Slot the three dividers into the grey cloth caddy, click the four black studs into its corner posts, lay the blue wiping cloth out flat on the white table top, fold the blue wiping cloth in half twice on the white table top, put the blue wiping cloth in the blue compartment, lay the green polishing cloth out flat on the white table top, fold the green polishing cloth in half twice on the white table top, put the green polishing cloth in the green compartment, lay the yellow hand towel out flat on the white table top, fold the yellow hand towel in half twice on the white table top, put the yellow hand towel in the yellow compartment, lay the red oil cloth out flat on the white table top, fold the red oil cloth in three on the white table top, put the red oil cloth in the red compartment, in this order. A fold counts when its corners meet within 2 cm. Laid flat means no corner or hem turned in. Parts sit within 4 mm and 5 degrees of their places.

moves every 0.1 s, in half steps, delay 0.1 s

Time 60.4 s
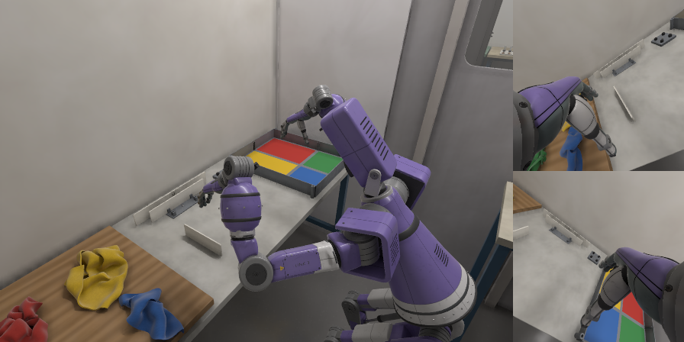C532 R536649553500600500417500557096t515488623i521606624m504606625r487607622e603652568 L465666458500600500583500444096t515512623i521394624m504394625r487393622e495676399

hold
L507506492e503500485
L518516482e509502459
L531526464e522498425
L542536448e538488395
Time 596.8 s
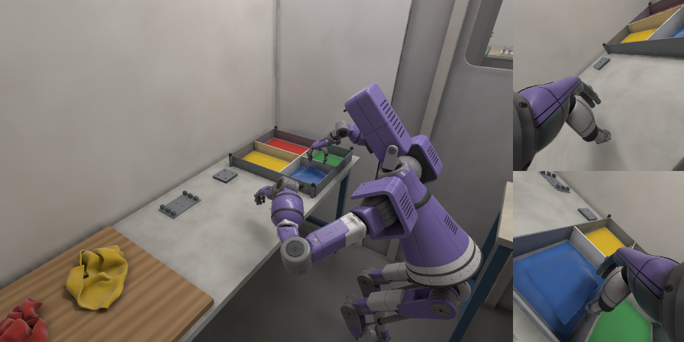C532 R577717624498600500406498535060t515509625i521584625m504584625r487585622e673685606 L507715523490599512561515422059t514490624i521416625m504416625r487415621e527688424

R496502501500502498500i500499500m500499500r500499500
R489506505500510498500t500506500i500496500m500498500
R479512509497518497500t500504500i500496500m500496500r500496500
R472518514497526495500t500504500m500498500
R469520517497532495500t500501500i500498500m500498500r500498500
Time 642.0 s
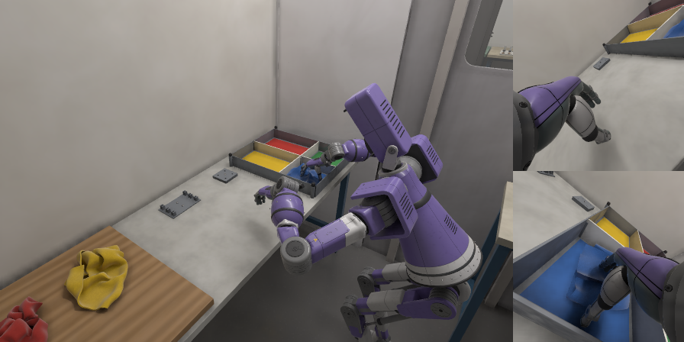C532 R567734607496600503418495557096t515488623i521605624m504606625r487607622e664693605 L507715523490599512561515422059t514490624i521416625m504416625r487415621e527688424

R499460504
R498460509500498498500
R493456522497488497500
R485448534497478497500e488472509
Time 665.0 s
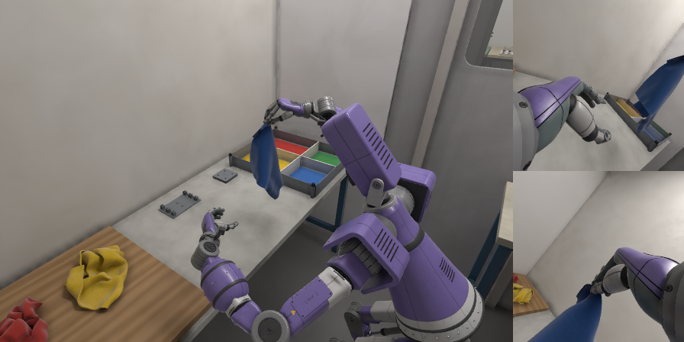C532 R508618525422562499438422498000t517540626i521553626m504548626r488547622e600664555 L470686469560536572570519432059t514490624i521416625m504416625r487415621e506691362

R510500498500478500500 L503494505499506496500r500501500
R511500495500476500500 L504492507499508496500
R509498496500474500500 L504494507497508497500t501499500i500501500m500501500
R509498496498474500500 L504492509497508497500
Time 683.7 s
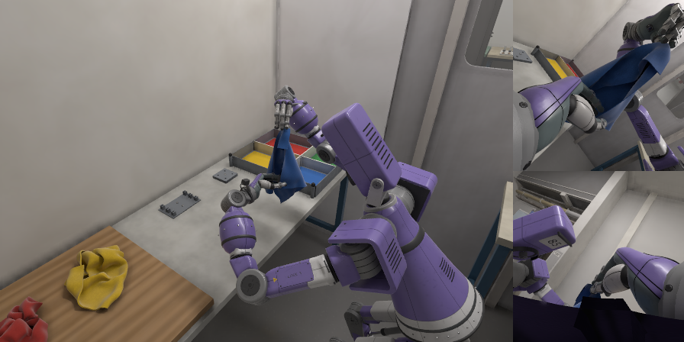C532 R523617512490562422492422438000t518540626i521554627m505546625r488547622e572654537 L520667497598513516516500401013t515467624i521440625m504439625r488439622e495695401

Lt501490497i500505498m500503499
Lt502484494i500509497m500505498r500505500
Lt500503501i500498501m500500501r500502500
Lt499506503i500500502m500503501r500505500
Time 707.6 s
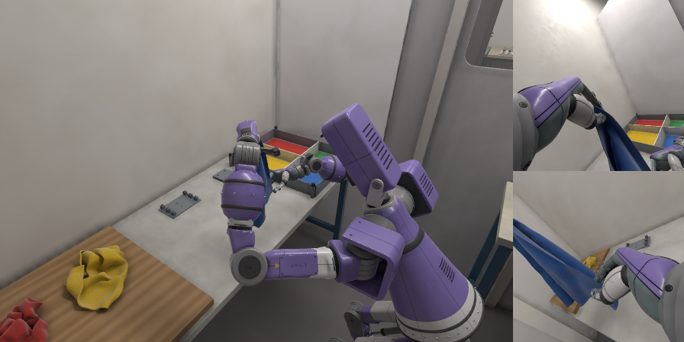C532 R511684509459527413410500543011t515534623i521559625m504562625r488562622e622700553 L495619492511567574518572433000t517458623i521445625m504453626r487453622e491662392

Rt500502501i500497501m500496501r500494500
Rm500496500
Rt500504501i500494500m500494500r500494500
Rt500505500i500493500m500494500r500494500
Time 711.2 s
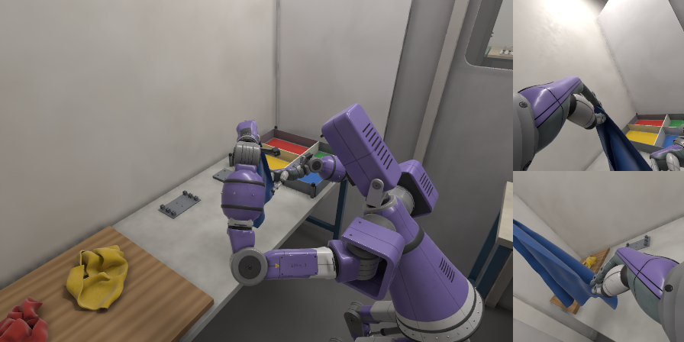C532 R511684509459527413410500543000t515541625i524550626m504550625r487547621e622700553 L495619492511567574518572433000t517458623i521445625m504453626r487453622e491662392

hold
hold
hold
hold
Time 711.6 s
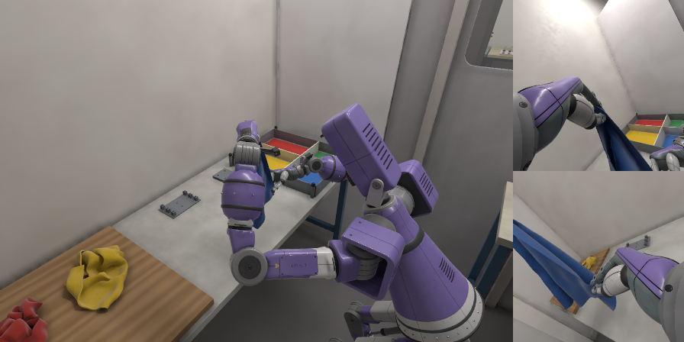C532 R511684509459527413410500543000t515541625i524550626m504550625r487547621e622700553 L495619492511567574518572433000t517458623i521445625m504453626r487453622e491662392

hold
R496496509504502501500 L490502500500496502500
R493492522511504502500 L480506502498494502500
R487488534516506500500 L470510505498492502500
R482484541523508501500 L462514506498490502500
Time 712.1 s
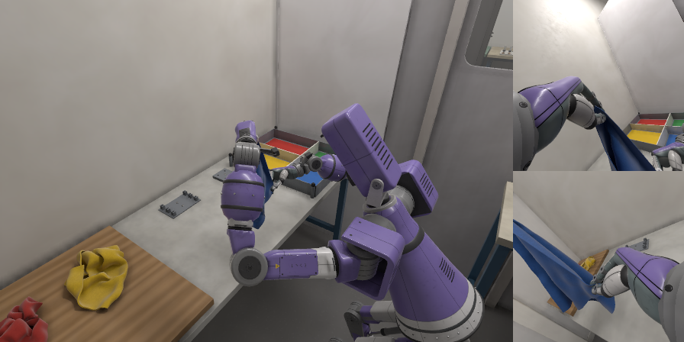C532 R510683511457530415410498544000t515541625i524550626m504550625r487547621e621699553 L493620492509567574519572433000t517458623i521445625m504453626r487453622e491662392

R482484541525508503500 L459514507498488502500
R484484540525510503500 L459514509498486502500
R484482538525510501500 L459514511499488504500
R482480537525510501500 L457514512499488504500
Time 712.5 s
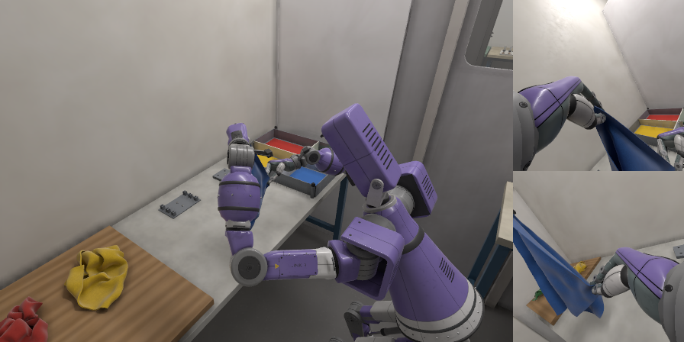C532 R506680521452544424413488548000t514541625i524550626m504550625r487547621e619694555 L484623494501568573523571434000t517458623i521445625m504453626r487453622e491663392

R480482537525510503500 L459514511498488502500
R480484537523510503500 L461516509498488502500
R480484537523510501500 L461518511497488505500e500498500
R479480535525508501500e482474504 L460518513497486505500
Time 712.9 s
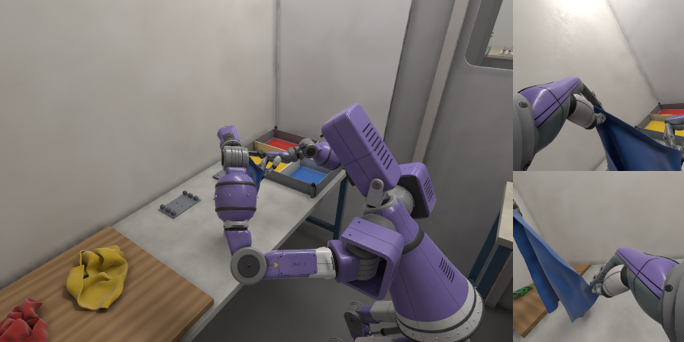C532 R502677529446556437417478551000t514541625i524550626m504550625r487547621e615690555 L475626496493569572527571435000t517458623i521445625m504453626r487453622e491664394

R479480535525508503500 L461518511499486504500
R479478535525510503500 L464520512498488502500
R477480536525510501500 L465520516498488502500
R478478538525510501500 L465518518499488504500
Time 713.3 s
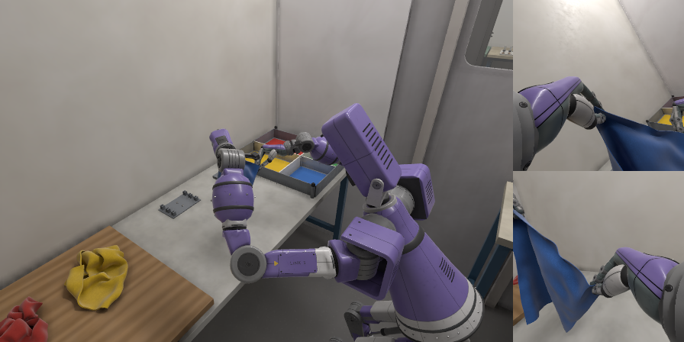C532 R497673538442566452421467551000t514541625i524550626m504550625r487547621e611685556 L466630499485570570532571437000t517458623i521445625m504453626r487453622e490664395

R480478537525510503500 L463518517499488504500
R481478533525510503500 L462518515498488502500
R478476531525510503500 L464520514498488502500
R474474532525510503500 L462520515499488504500
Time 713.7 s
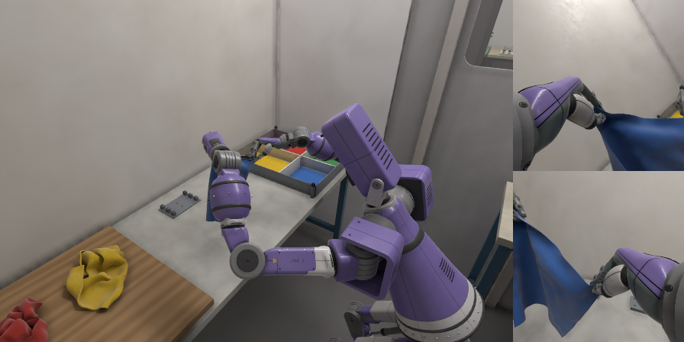C532 R492668546438573469425457550000t514541625i524550626m504550625r487547621e606681556 L458634502477570567535571439000t517458623i521445625m504453626r487453622e490665398

R472474531525508503500 L461522517499486504500
R472478531525508501500 L463522517497486505500
R474480530523510501500 L465522518497488505500
R476480530523510503500 L467520520499488504500
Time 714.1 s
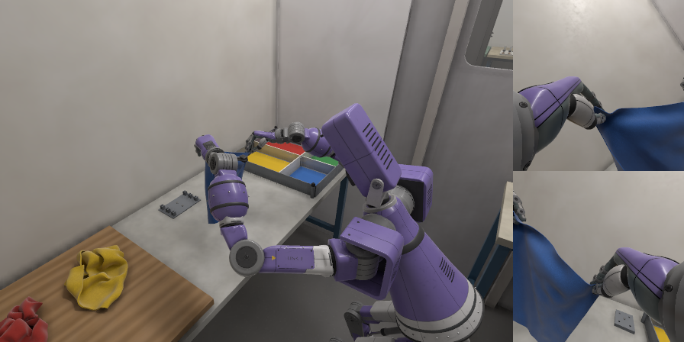C532 R486663554436576487428447545000t514541625i524550626m504550625r487547621e600677555 L449639506469570564539571441000t517458623i521445625m504453626r487453622e490666402

R474478528525510503500e478480493 L468522522498488502500
R472476529525510503500 L467522520498488502500
R471476527525510503500 L469522519499488504500
R471478527525510503500 L467526520499486504500
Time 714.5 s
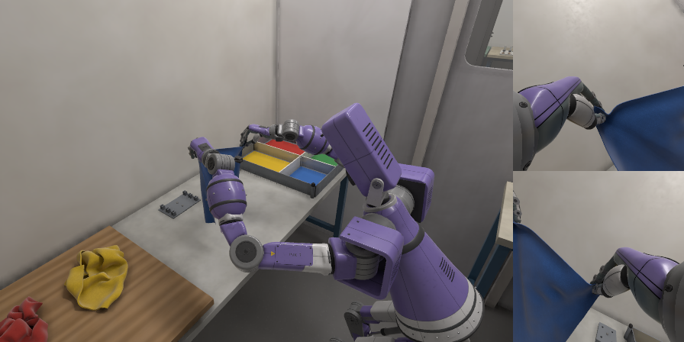C532 R480658561435576506432438540000t514541625i524550626m504550625r487547621e595672553 L442644510462570560542571444000t517458623i521445625m504453626r487453622e490667407

R471478525525508503500 L468526523499488504500
R474478522523508501500 L470524523498488502500
R478480521519508502500 L476520520498490502500
R485486516515506501500 L482514512498492502500
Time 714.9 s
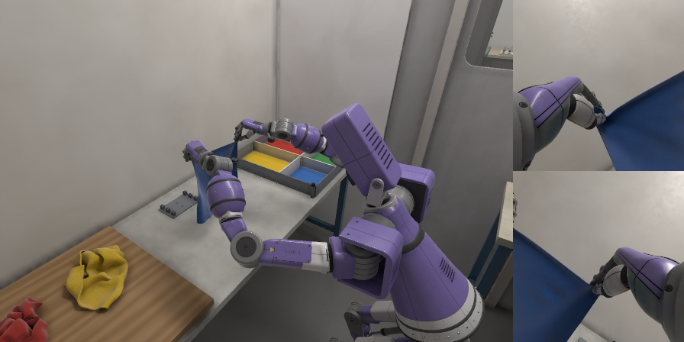C532 R474653567435572524435431532000t514541625i524550626m504550625r487547621e589669550 L435649515455570555546571447000t517458623i521445625m504453626r487453622e490669413

R492494508508504500500
L498502502
L500500500
hold
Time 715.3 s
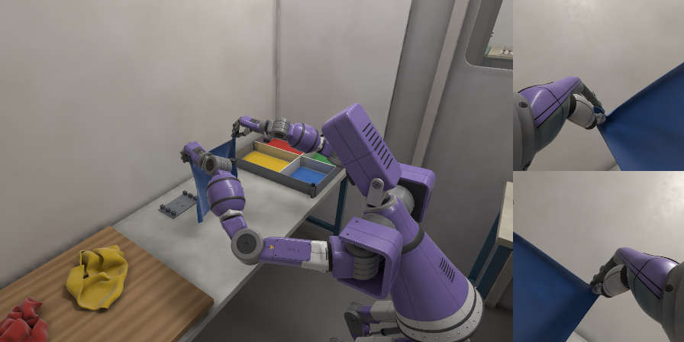C532 R472651570435570530436429530000t514541625i524550626m504550625r487547621e586668549 L432651516452570553547571448000t517458623i521445625m504453626r487453622e491670416

hold
hold
hold
hold
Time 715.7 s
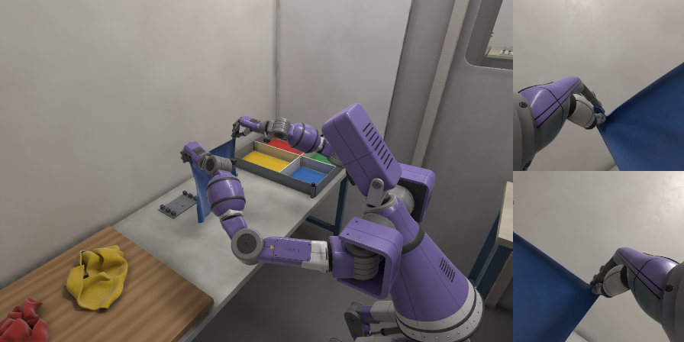C532 R472651570435570530437429530000t514541625i524550626m504550625r487547621e586668549 L432651516452570553547571448000t517458623i521445625m504453626r487453622e491670416

hold
hold
hold
hold
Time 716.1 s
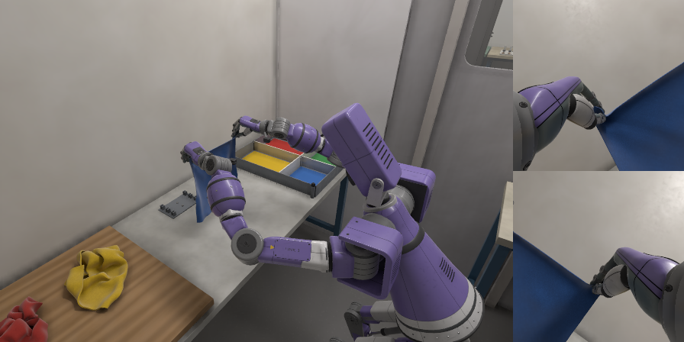C532 R472651570435570530437429530000t514541625i524550626m504550625r487547621e586668549 L432651516452570553547571448000t517458623i521445625m504453626r487453622e491670416

hold
hold
hold
hold
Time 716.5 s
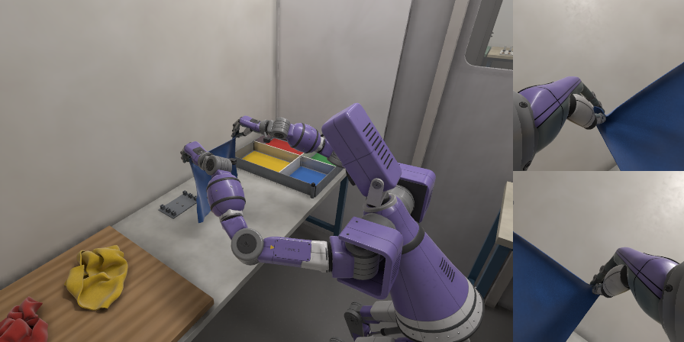C532 R472651570435570530437429530000t514541625i524550626m504550625r487547621e586668549 L432651516452570553547571448000t517458623i521445625m504453626r487453622e491670416

hold
hold
R495510505 L495510503
R488522509 L487522507
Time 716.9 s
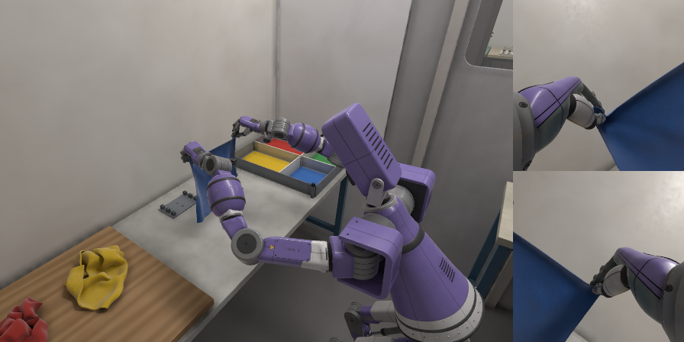C532 R472651570435570530437429530000t514541625i524550626m504550625r487547621e586668549 L432651516452570553547571448000t517458623i521445625m504453626r487453622e491670416

R480536513 L480534513e501508506
R478544513e490516494 L481542515
R489544505 L493542508
R507538494 L507540496
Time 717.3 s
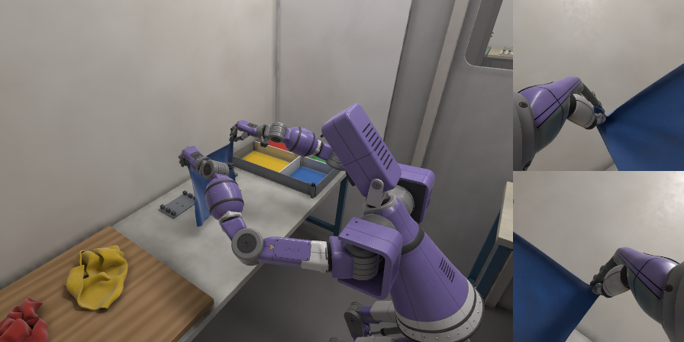C532 R468659572435570530436429530000t514541625i524550626m504550625r487547621e584671547 L429658519452570553547571448000t517458623i521445625m504453626r487453622e491672418

R521534485 L517532486
R529530481 L525528482
R529528481 L529528481
R527528482 L528528479
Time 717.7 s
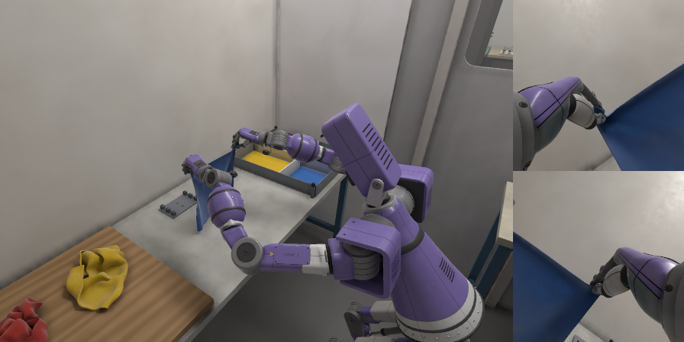C532 R472666570435570531437428530000t514541625i524550626m504550625r487547621e589677549 L432665517452570553547572448000t517458623i521445625m504453626r487453622e491678413

R531536481 L530534477
R536540478e539528512 L533542474
R538542475 L533546474
R537542471 L535544472
